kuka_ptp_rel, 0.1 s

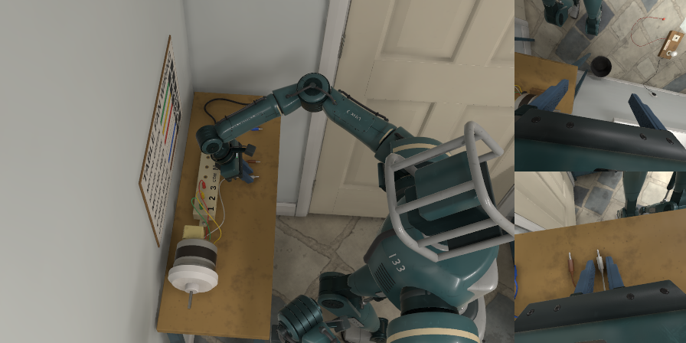R joints 97 40 -115 69 113 -101 20, 461 -315 15, -50 -5 -86, -10 99 0, 21. L joints -18 128 46 117 132 -91 49, 336 247 261, 0 0 -100, 0 100 0, 110. Torso joints 325. Base. Camera 406 554 1405, 2 -54 -84, -100 -6 2

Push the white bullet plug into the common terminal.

R: PTP_REL {A1 0.04, A2 0.05, A3 -0.03, A4 0.06, A5 0.01, A6 -0.07, A7 0.05}
R: GRIP(0.4)
